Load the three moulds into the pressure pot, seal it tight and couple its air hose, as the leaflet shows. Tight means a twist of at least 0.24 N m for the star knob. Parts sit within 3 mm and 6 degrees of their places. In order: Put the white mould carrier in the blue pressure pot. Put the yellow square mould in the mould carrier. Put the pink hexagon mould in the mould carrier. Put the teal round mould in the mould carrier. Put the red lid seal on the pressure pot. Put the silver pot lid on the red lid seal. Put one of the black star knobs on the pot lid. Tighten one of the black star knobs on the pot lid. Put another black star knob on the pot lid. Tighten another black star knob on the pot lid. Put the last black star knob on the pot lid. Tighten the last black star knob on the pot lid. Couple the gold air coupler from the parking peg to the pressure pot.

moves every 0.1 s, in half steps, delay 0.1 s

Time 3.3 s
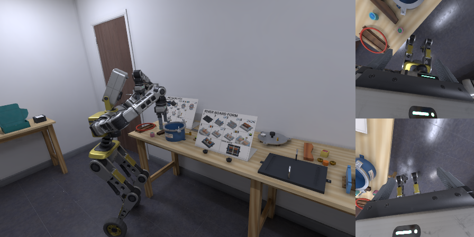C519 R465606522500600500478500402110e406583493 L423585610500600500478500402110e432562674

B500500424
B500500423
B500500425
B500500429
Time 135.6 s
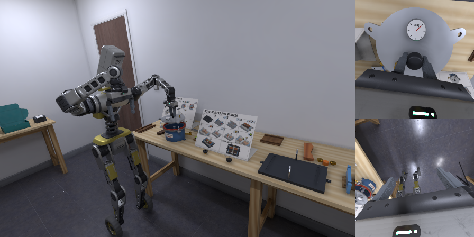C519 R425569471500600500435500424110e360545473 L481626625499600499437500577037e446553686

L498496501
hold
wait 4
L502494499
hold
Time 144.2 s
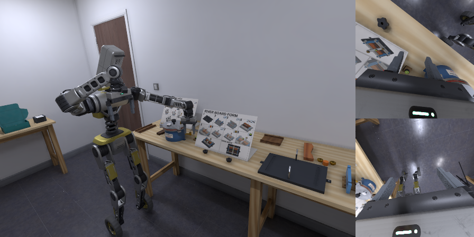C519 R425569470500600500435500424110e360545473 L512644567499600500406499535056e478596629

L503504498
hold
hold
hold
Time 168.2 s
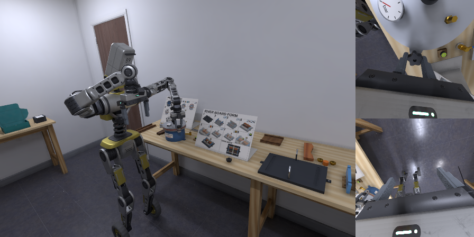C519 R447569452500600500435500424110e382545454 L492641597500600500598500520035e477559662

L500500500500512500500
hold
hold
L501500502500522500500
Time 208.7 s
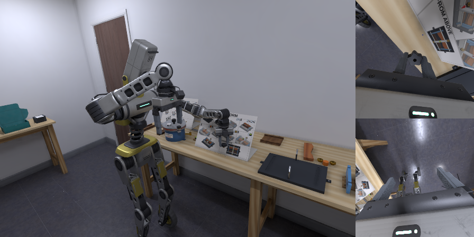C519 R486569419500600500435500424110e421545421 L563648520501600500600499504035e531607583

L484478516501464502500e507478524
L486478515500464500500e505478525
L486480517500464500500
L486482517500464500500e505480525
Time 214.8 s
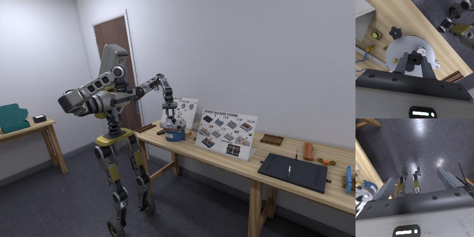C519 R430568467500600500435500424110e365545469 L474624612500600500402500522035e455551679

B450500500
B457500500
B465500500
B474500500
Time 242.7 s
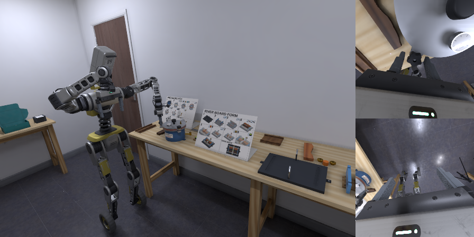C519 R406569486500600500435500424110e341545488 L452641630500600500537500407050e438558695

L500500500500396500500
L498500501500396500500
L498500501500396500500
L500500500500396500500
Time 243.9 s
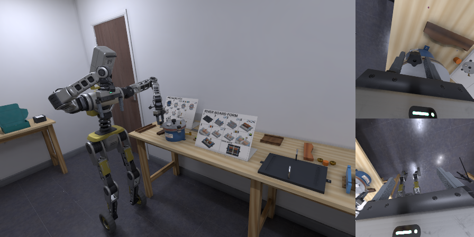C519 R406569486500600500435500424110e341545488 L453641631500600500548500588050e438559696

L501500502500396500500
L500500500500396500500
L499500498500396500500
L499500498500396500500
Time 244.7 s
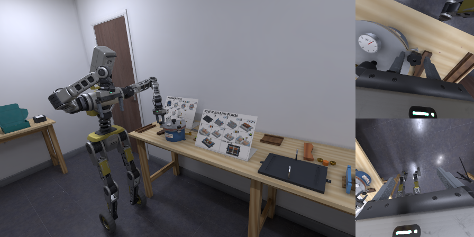C519 R406569486500600500435500424110e341545488 L452641631500600499409500541050e437559696

L500500500501440502500
L500500500500472500500
hold
hold
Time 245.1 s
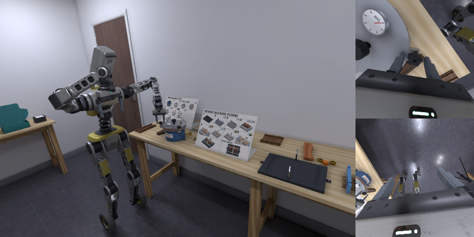C519 R407569486500600500435500424110e341545488 L452641631500600500401500515050e437559696

hold
L500500500500500500460
L500500500500500500460
L500500500500500500460
L500500500500500500490
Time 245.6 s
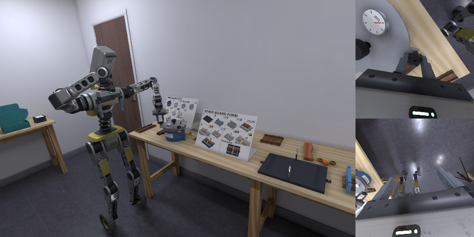C519 R406569486500600500435500424110e341545488 L452641631500600500401500515033e437559696

L500500500500500500490
L500500500500502500490
L500500500500514500500
L500500500500536500500
L500500500500560500500
L500500500500578500500
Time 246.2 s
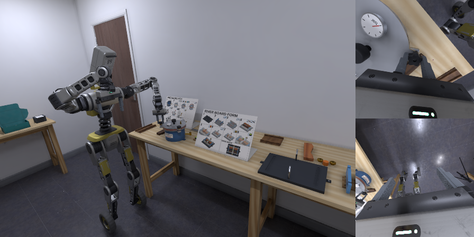C519 R406569486500600500435500424110e341545488 L452641631500600500405500532033e437559696

L500500500500590500500
L500500500500594500500
L500500500500594500500
L498500501500594500500
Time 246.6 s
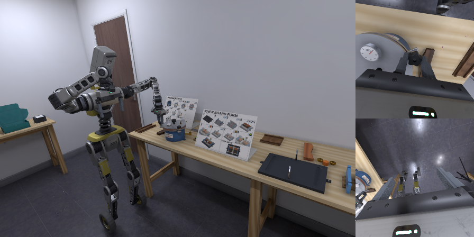C519 R406569486500600500435500424110e341545488 L453641631500600500445500584033e438559696

L498500501500594500500
L498500501500594500500
L498500501500594500500
L498500501500594500500e498504501
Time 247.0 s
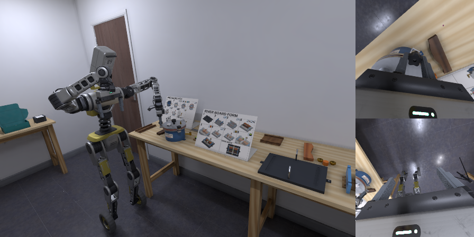C519 R407569486500600500435500424110e341545488 L453641631499600500512500599033e438559695

L498500501500594500500
L498500501500594500500
L498500501500594500500
L498500501500594500500
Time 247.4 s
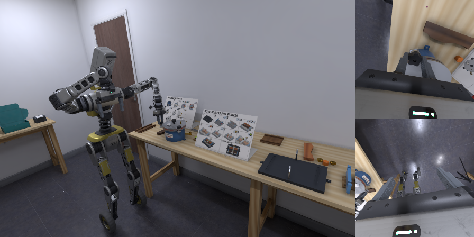C519 R407569486500600500435500424110e342545489 L453641630500600501573500569033e438559695

L498500501500594500500
L499500503500596500500
L501500502500596500500
L501500502500596500500
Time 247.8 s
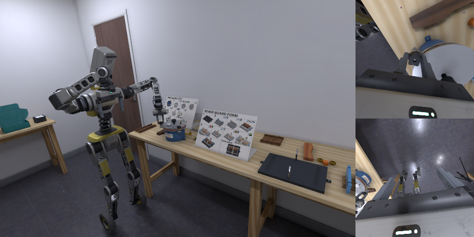C519 R407569486500600500435500424110e342545489 L453641630500600501600500506033e438559695

L501500502499594498500
L499500503499594498500
L501500502500596500500
L501502502500596500500
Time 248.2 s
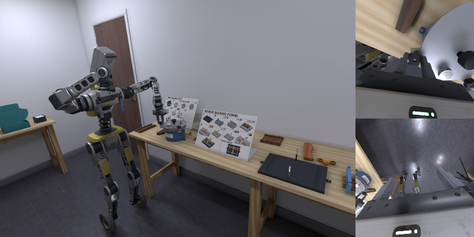C519 R407569486500600500435500424110e342545489 L453641630500600500581500441033e438558695

L501502502500596500500
L501502502500596500500
L501502502500596500500
L500502500500594500500
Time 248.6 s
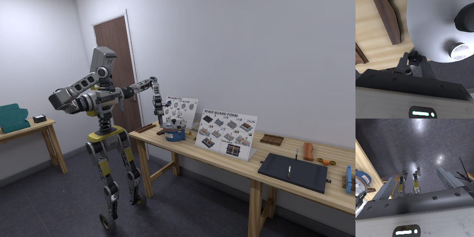C519 R406569486500600500435500424110e342545489 L452641630500600500523500403033e438558695

L500502500500594500500
L500502500500596500500
L500502500500596500500
L501502502500596500500
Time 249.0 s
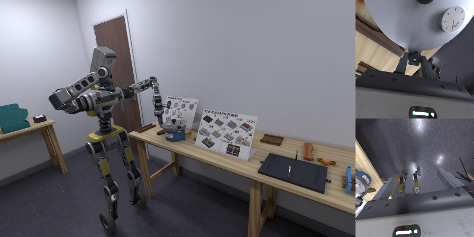C519 R406569487500600500435500424110e342545489 L452641631500600500456500410033e438557695

L501502502500588500500
L501502502500572500500e499504503
L500502500500548500500
L500502500500524500500
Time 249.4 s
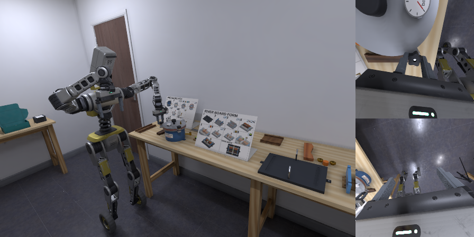C519 R406569486500600500435500424110e342545488 L452641631500600500416500445033e438557695

hold
hold
hold
hold
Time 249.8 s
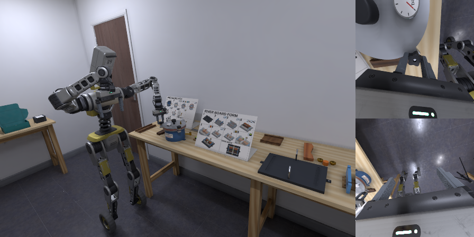C519 R406569486500600500435500424110e341545488 L452641631500600500411500455033e438558695

hold
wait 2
L500502500500500500517
hold
hold
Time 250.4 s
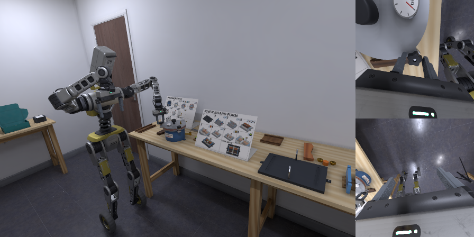C519 R406569486500600500435500424110e341545488 L452642631500600500411500455050e438558695

L500498500
hold
hold
L500500500500498500500
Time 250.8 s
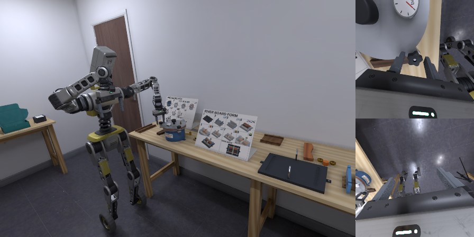C519 R406569486500600500435500424110e341545488 L452642631500600500411500455050e438558695

L500500500500474500500
L501500502500444500500
L500500500500420500500
L500500500500406500500
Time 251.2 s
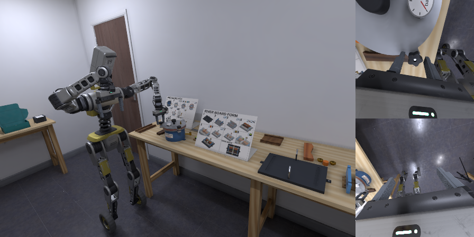C519 R406569487500600500435500424110e341545488 L452641631500600500434500425050e438558695

L500500500500398500500
L500500500500396500500
L500500500500396500500
L500500500500396500500
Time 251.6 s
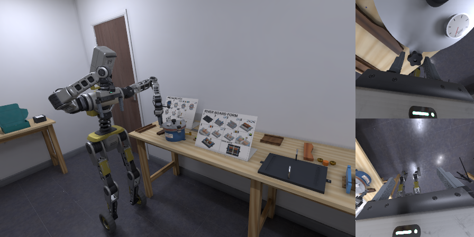C519 R406569487500600500435500424110e341545488 L452642631500600500505500400050e438558695

L500500500500396500500
L502500499500396500500
L502500499500396500500
L500500500500396500500
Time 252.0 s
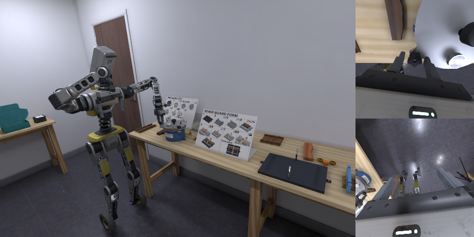C519 R406569486500600500435500424110e341545488 L453641631500600500567500426050e438558695

L497500499500398500500
L497500499500398500500
L500500500500396500500
L500500500500396500500
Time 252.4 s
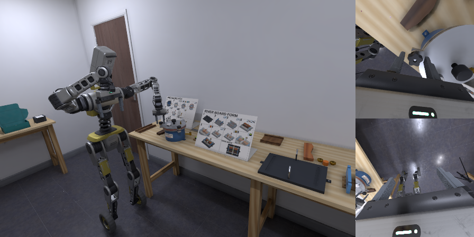C519 R406569486500600500435500424110e341545488 L453641631500600500600500504050e438558695

L500500500502396499500
L500500500502396499500
L500500500500396500500
L500502500500396500500
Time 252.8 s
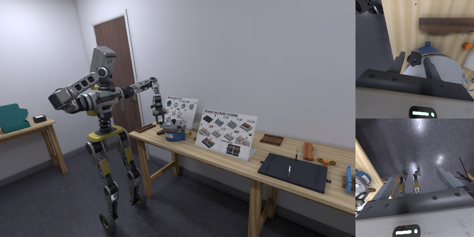C519 R407569486500600500435500424110e341545488 L453642631500600500567500574050e438559695

L500500500500396500500
L500500500500396500500
L500500500500396500500
L500500500500396500500
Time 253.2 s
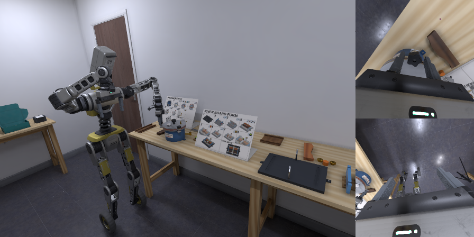C519 R406569486500600500435500424110e341545488 L453642631499600500495500600050e438559696

L500500500500396500500
L500500500500396500500
L500500500500396500500
L500498500500398500500
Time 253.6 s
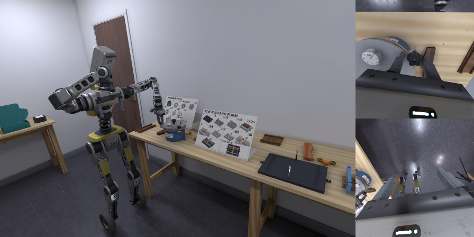C519 R406569486500600500435500424110e341545488 L452642631500600500426500567050e437559696

L500500500500408500500
L500500500500422500500
L502500499500450500500
L500500500500480500500
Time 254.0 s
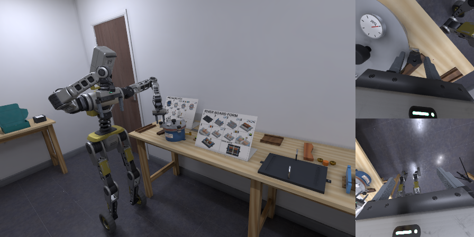C519 R406569486500600500435500424110e341545488 L452641631500600499402500519050e437559696

hold
hold
L501500502500502500460
L501500502500500500460
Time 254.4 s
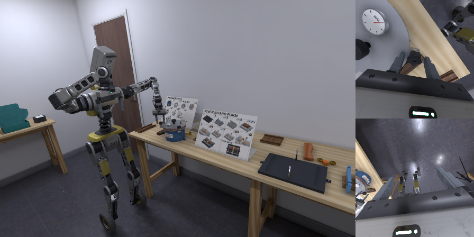C519 R406569486500600500435500424110e341545488 L452641631500600499401500516045e437559696

L500500500500500500460
L500500500500500500490
L500500500500500500490
L500500500500500500490
L500500500500502500500
L500500500500518500500
L499500498500542500500
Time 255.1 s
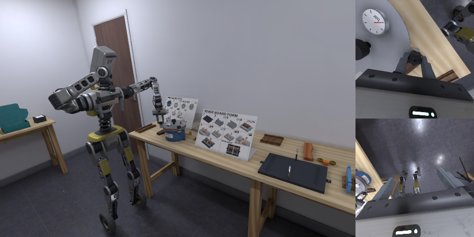C519 R406569486500600500435500424110e341545488 L453641631500600499401500517034e437559696

L499500498500566500500
L499500498500584500500
L499500498500592500500
L499502498500594500500
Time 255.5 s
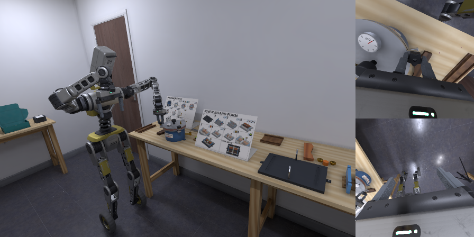C519 R407569487500600500435500424110e341545488 L453641631500600500422500562034e437559696

L499502498500594500500
L497502499500594500500
L497502499500594500500
L498502501500594500500
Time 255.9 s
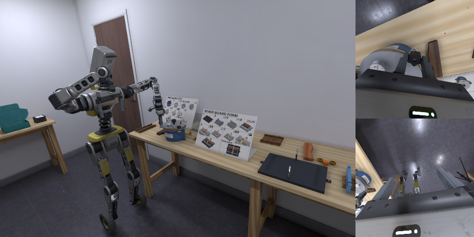C519 R407569486500600500435500424110e341545488 L453642631499600500487500599034e438559695

L498502501500594500500
L498502501500594500500e499506503
L498502501500594500500
L499502503500594500500
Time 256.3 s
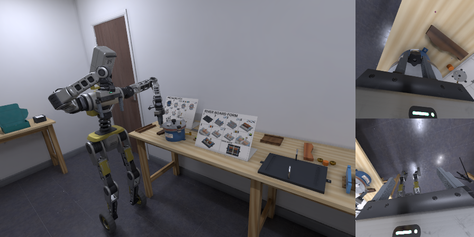C519 R406568486500600500435500424110e341545488 L453642630500600500545500589034e438559696

L499502503500594500500
L499502503500594500500
L499502503500596500500
L499502503502594499500
